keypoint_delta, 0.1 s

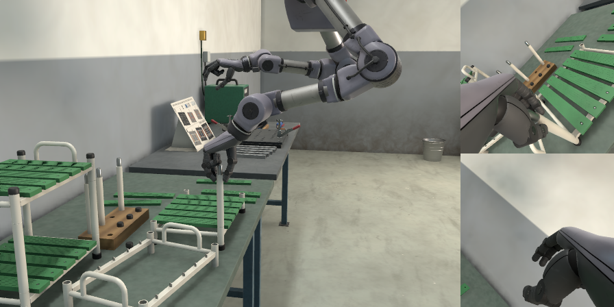R -71 128 1901, -63 78 0, -77 -63 -10, 43, tips 15 18 124, 23 76 125, 5 76 125, -11 40 66, -27 38 59. L -28 343 1274, -2 100 -2, 89 2 -46, 14, tips 15 -31 124, 22 -60 125, 5 -61 125, -12 -43 56, -28 -40 51. Base. Camera 556, 0 21 98, 100 0 0

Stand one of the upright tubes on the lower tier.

R500500500503503500496497499t500500500i500501500m500500500r500500500l500500501 L500500500505500498497500502t500502500i500498500m500498500r500500500l500501501 B500500500
